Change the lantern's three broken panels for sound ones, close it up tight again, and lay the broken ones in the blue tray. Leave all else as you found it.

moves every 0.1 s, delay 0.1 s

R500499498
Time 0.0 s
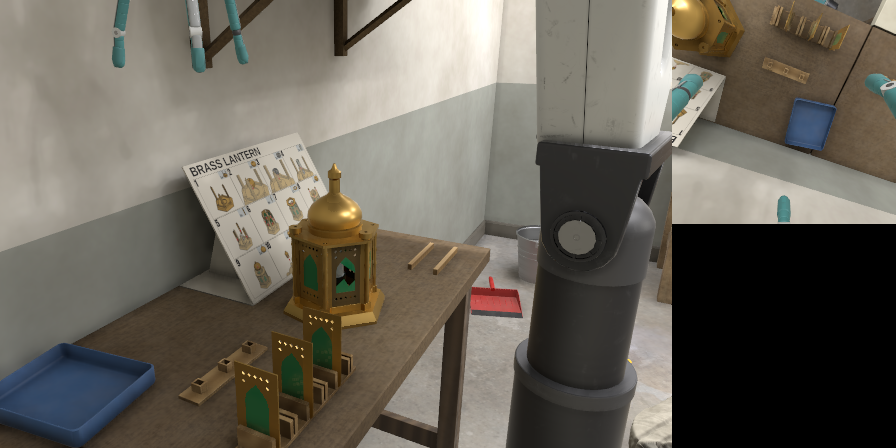C520 R451508438500600498437499422175t500404700i583548700m417548700e532424479

hold
B499501500
B499503500
B498504500
B497506500
B496507500
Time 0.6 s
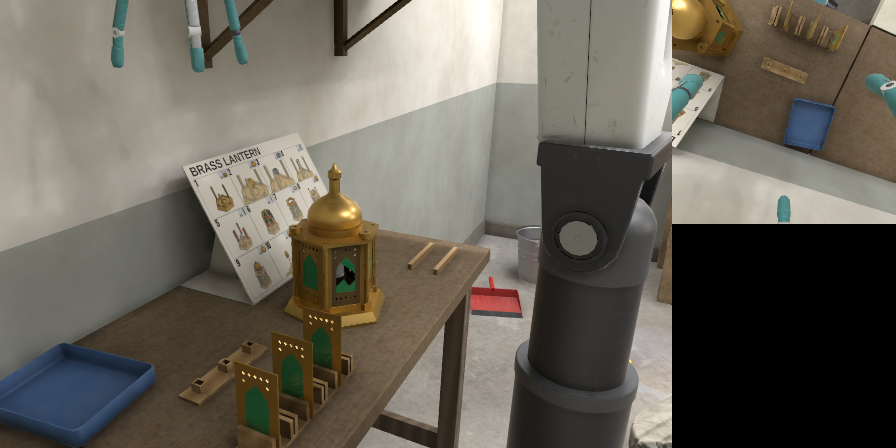C520 R451508436500600498437498422175t500404700i583548700m417548700e531424478

B496508500
B496508500
B496508500
B496509500
B495509500
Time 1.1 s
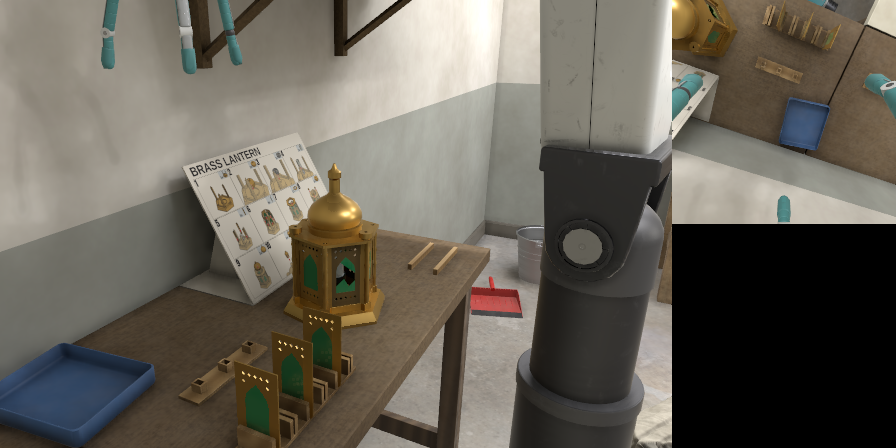C520 R450508431500600498437499422175t500404700i583548700m417548700e530424473

B495509500
B495509500
B496509500
B496508500
B496507500
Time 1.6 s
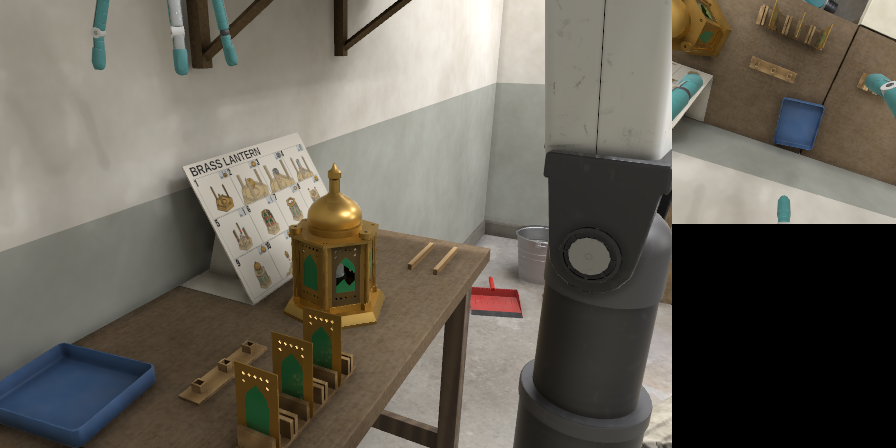C520 R449508426500600498437499422175t500404700i583548700m417548700e530424468

B496507500
B497506500
B498504500
B499503500
hold
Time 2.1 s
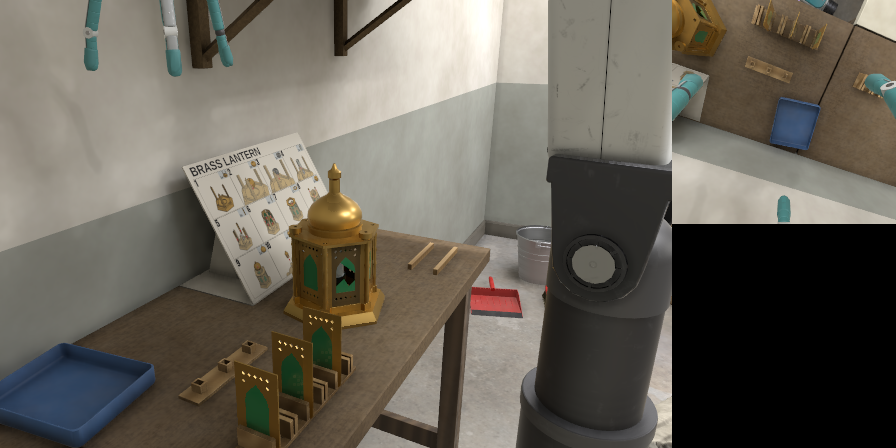C520 R448508423500600498437499422175t500404700i583548700m417548700e529424465

hold
hold
hold
hold
hold
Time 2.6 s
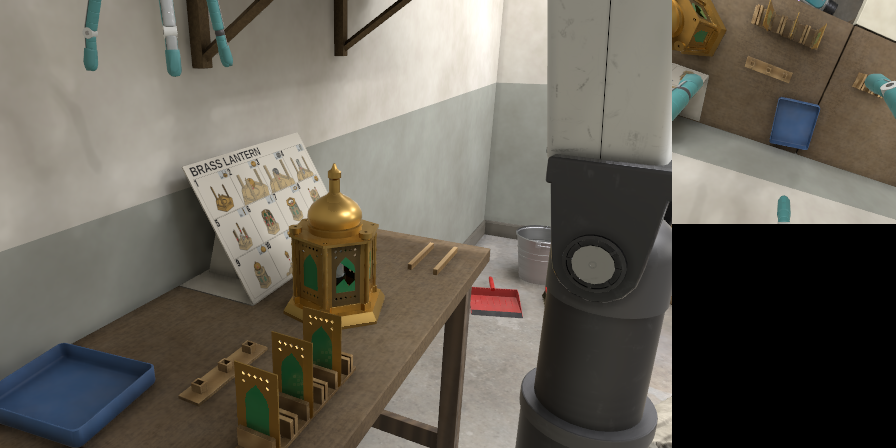C520 R448508423500600498437499422175t500404700i583548700m417548700e529424464

hold
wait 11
R493499494
R484499489
R472500481
R462500474
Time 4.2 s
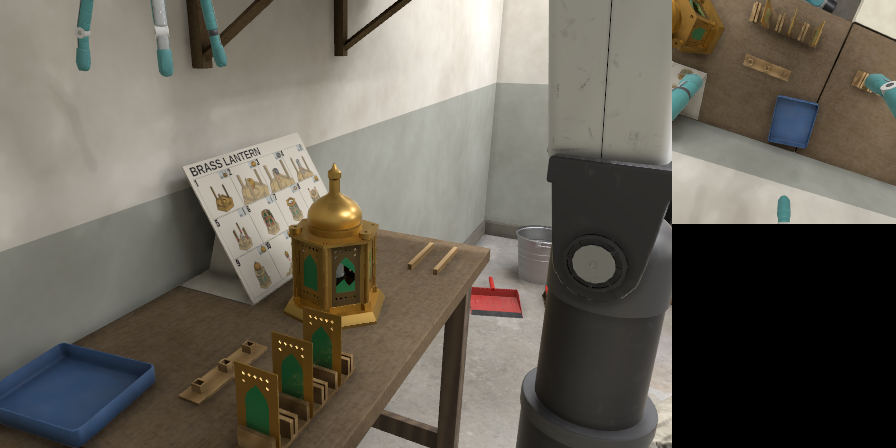C520 R445508421500600498437499422175t500404700i583548700m417548700e527424463

R454500469e461512460
R450499467e461513454
R451499468e463515452
R455499470e466517453
R465499476
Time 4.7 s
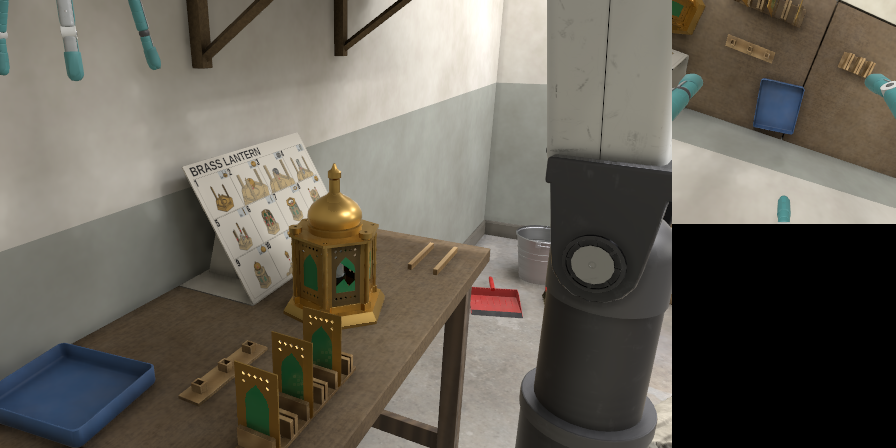C520 R426508409501600498437499422175t500404700i583548700m417548700e511429446

R474499482
R486499490
hold
hold
R501499499
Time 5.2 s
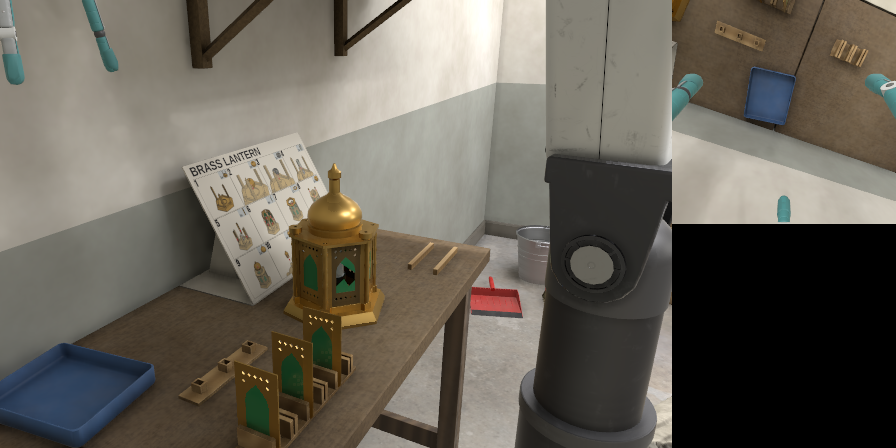C520 R417508403501600498437499422175t500404700i583548700m417548700e504434434

hold
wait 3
R502498498
hold
hold
hold
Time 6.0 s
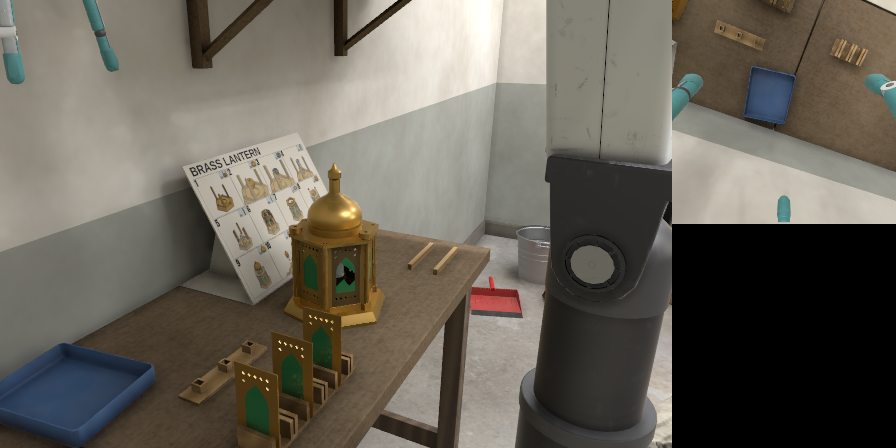C520 R417508403500600498437499422175t500404700i583548700m417548700e504434434

hold
R500500498
R500504498e497518504
R501510498e495533508
R501517499e494546510
R501523500e494551509
R501529499e494554507
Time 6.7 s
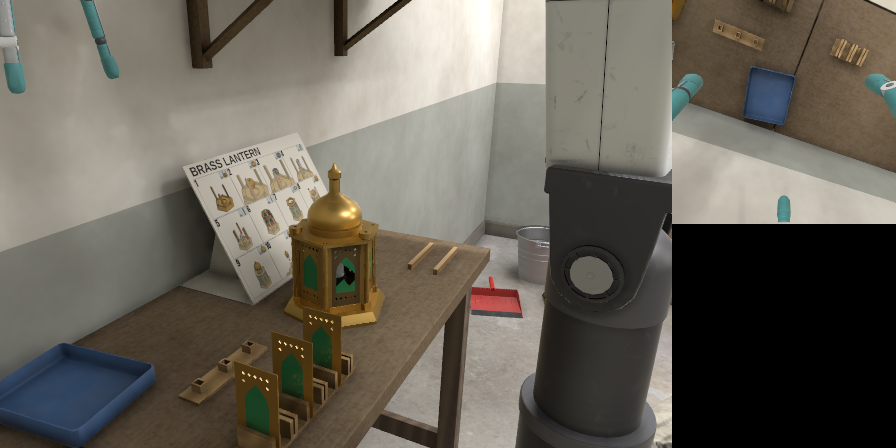C520 R417511403500600498437499422175t500404700i583548700m417548700e503442436

R501533498e494555505
R501531499e495550503
R501527500e496543501
R501526499e497541500
R501527498e497541500
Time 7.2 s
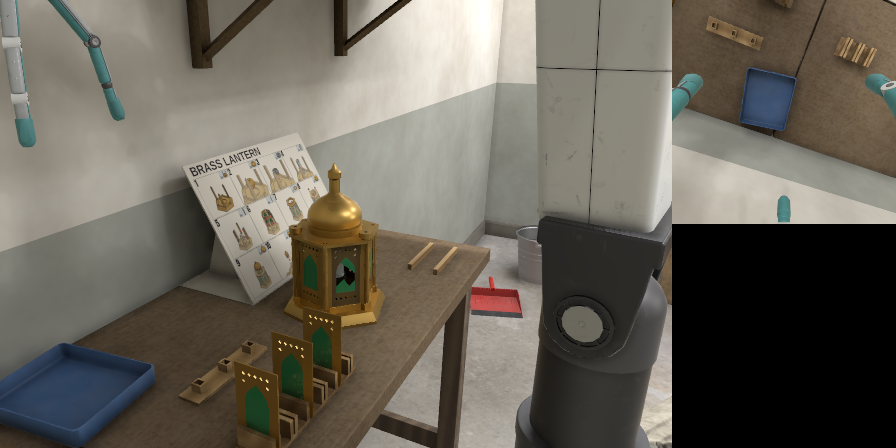C520 R417524403500600498437498422175t500404700i583548700m417548700e501463439

R501526498e497539499
R501526499e497538499
R501526499e497539499
R501529499e496542499
R500528499e496541499
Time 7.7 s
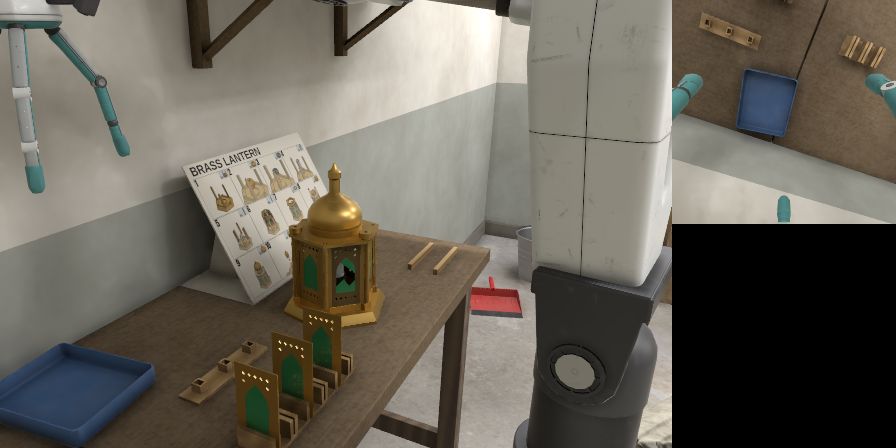C520 R417535403500600498437499422175t500404700i583548700m417548700e500479440

R500529499e496541499
R501528499e496540499
R501528498e496541500
R501527498e495541500
R501527499e494543499
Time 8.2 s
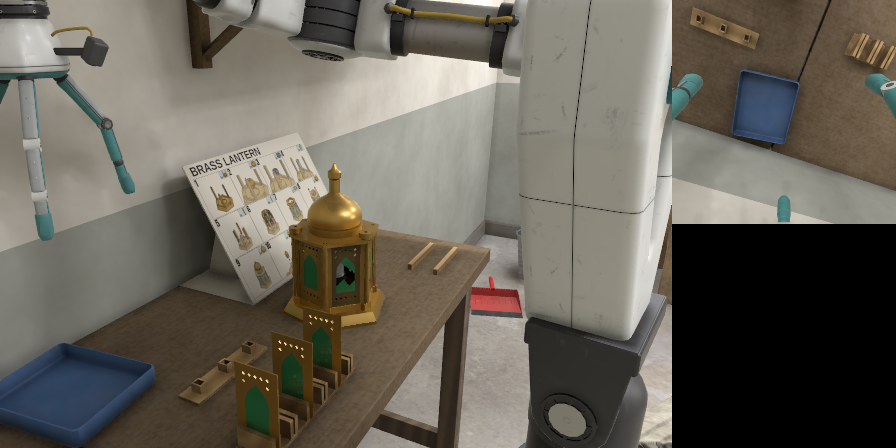C520 R417548403500600498437498422175t500404700i583548700m417548700e499497440

R501524499e494541499
R501519499e494536498
R501512499e495528497
Re496518496
R501501498
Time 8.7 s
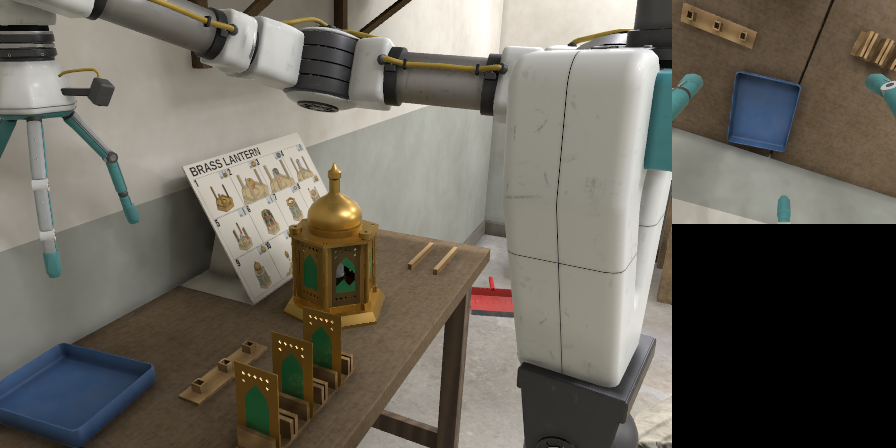C520 R417557403500600498437498422175t500404700i583548700m417548700e497513440

hold
hold
hold
R507499507500498500500t500501500i499500500m501500500e505496512
R516498516500495500500t500507500i494497500m506497500e512492527
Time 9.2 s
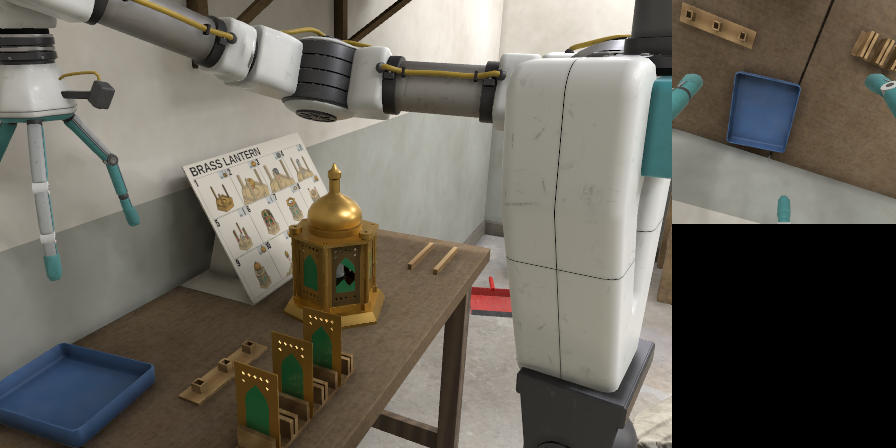C520 R417558403500600498437499422175t500404700i583548700m417548700e496515440

R528497530500492500500t500512500i490494500m510494500e523483546
R538496540500489500500t500511500i490494500m510494500e533474557
R546496547500487500500t500511500i491494500m509494500e544464563
R550495550500485500500t500511500i490494500m509494500
R552495551499485499500t500511500i491495500m509495500
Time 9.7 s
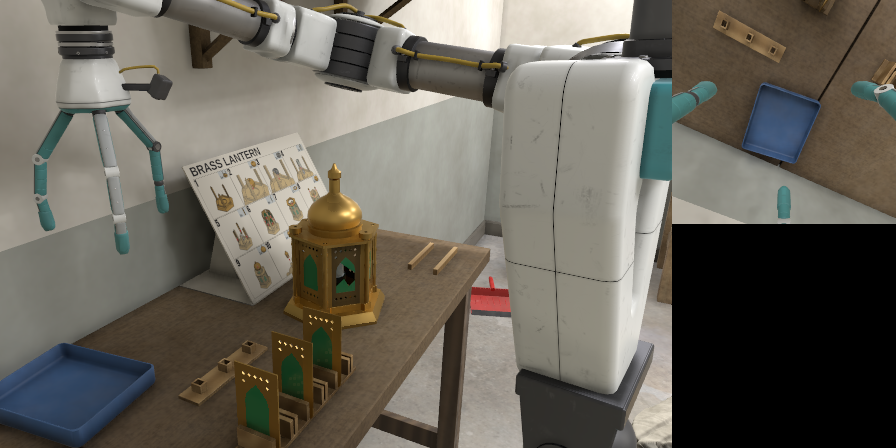C520 R430557418500600499449499414147t500420700i569540700m430540700e507507458

R552496551499484499500t500511500i490495500m510495500e551489552
R551496552500484499500t500511500i490495500m510495500e553490547
R551495552500484499500t500511500i490494500m510495500
R552495551500485499500t500511500i491494500m510494500e558489538
R551496551500485499500t500511500i490494500m510494500e559490534
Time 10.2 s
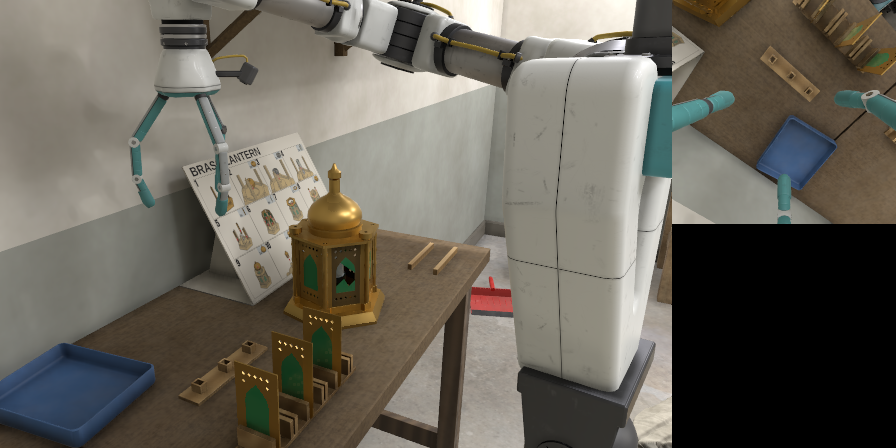C520 R452555440500600498470498405111t500438700i554531700m446532700e529502481

R550495551500485499500t500511500i490494500m510494500e561495531
R551496551500485499500t500511500i490494500m510494500e560505528
R551496552500485499500t500512500i490494500m510494500e558508524
R551497552501485499500t500512500i490494500m510494500e560511521
R551496552501484499500t500512500i489494500m510494500e560510517
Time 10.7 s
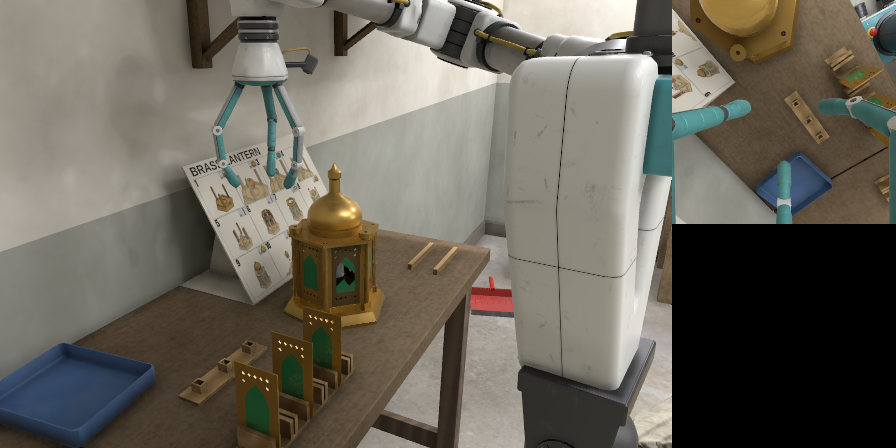C520 R473554463501600498492498400075t500457700i538522700m462522700e555501494

R551496551501484499500t500512500i489494500m511494500e558509513
R549497549500485499500t500513500i489494500m511494500
R545498545500487499500t500506500i495497500m509494500
R536498536500489500500t500505500i495497500m505497500
R526498525501492500500t500505499i495497499m504497499
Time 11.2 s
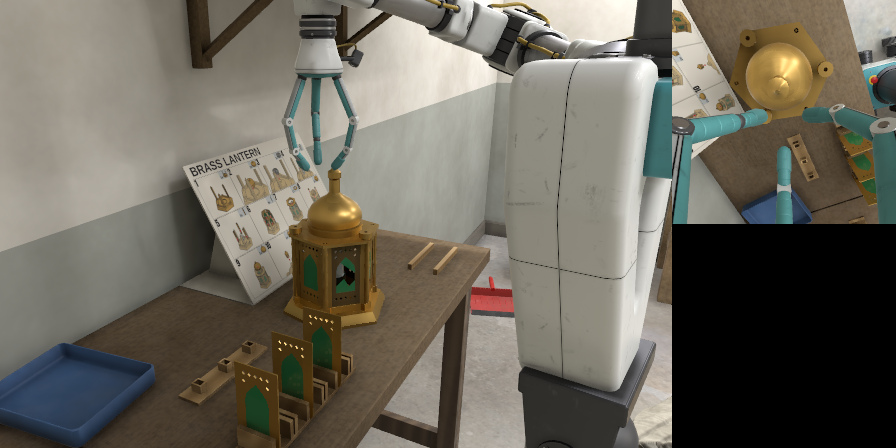C520 R493553484501600498513498401041t500474700i524514700m477513700e579505500

R515498513t500511497i487493496m511494496
R507499505501498499500t500499500i499499500m501500500
Rt500496501
hold
hold
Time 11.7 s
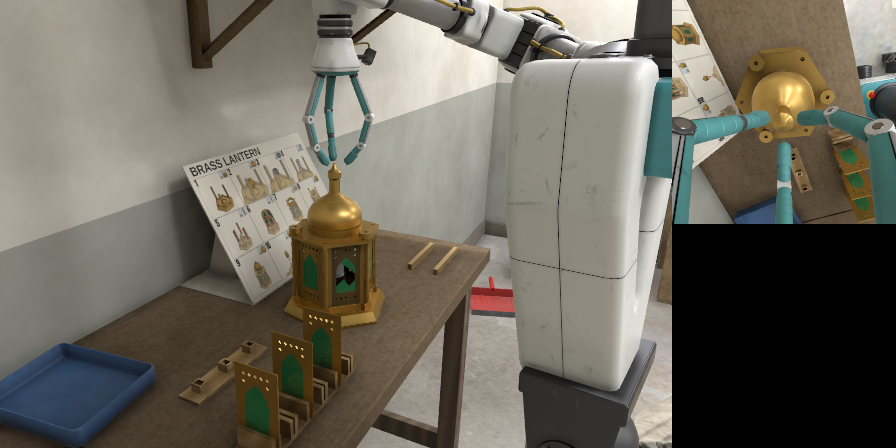C520 R499553489502600499519499402034t500476699i520511699m480512699e587506500

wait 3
R499498498
hold
hold
R500499498
R500499498
hold
hold
R500506498t500499500i501501500m498501500
R500515498
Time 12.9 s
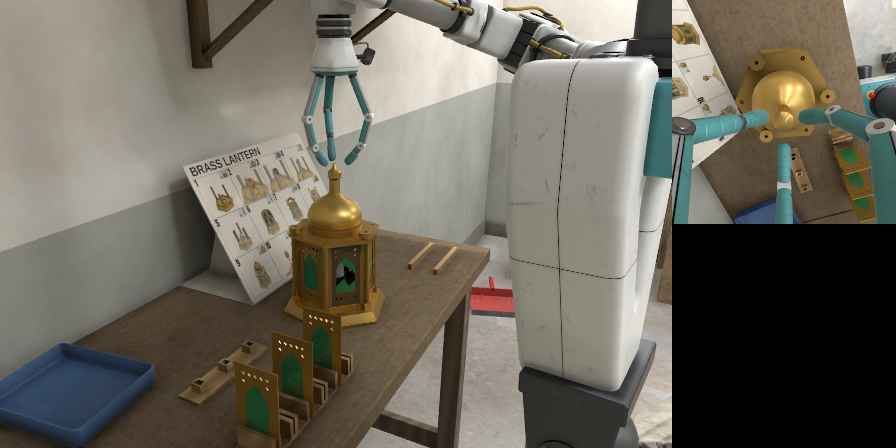C520 R498553489502600499519499402035t500476700i521512700m480512700e586506500

R500525498
R500529498
R500528498e507511501
R500522498e508508501
R500513498
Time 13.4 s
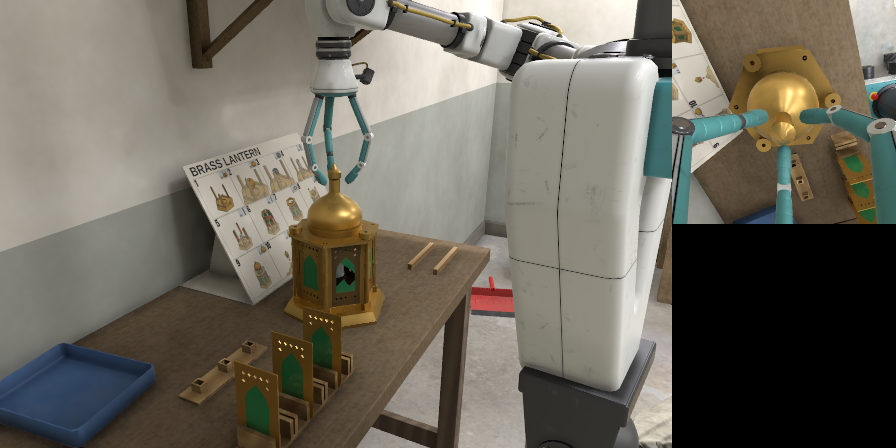C520 R498562489502600499519498402038t500475700i522513700m478513700e587510501

R500506498
hold
hold
hold
Rt500505500i495497500m505497500
hold
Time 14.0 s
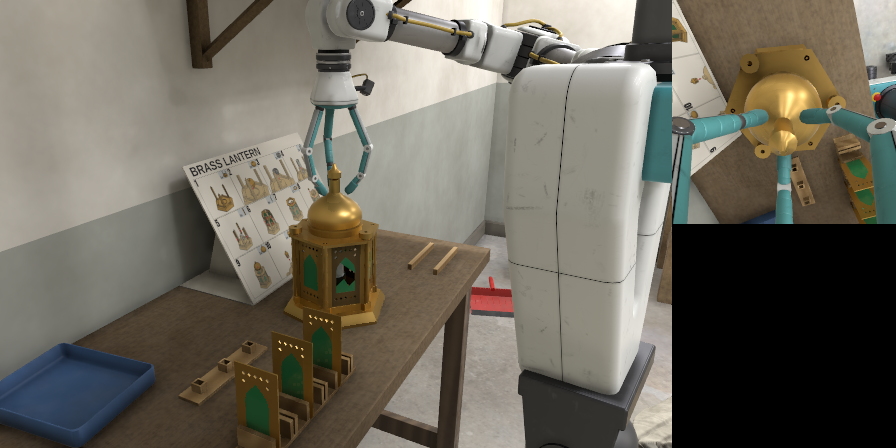C520 R498566489502600499519499402038t500475700i522513700m478513700e588511501

Rt500505500
Rt500505500i495497500m505497500
Rt500505500i495497500
Rt500505500m505497500
Rt500505500i495497500m505497500
